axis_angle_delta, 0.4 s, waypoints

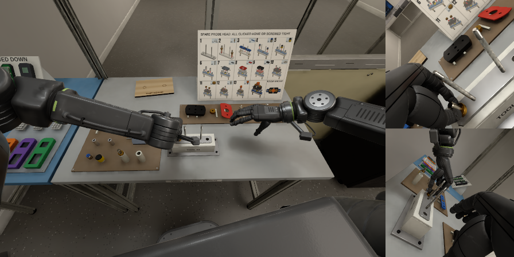R 389 -261 115, 16 39 -91, 36 83 42, 81, tips 13 -10 103, 18 89 104, 3 90 105, -11 90 102, -24 88 86. L 435 -37 73, 3 0 -100, -96 29 -3, 0, tips 12 -31 104, 15 -48 105, 5 -37 54, -8 -33 49, -17 -32 45. Base. Head -13 53. Camera 125 -19 535, 58 -13 -80, -23 -97 0

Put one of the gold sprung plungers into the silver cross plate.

right position: 0.0 0.0 0.0; thumb: 0.0 0.0 0.0; index: 0.0 0.0 0.0
left position: 0.0 0.0 -0.2; rotation: -0.49 -0.87 0.07 0.1; gripper: 0.3; thumb: 0.0 0.4 0.0; index: 0.0 -0.3 0.1; middle: 0.0 0.0 0.0; ring: 0.0 0.0 0.0; little: 0.0 0.0 0.0
base: 0.0 0.0 0.0
head: 0.1 -0.1
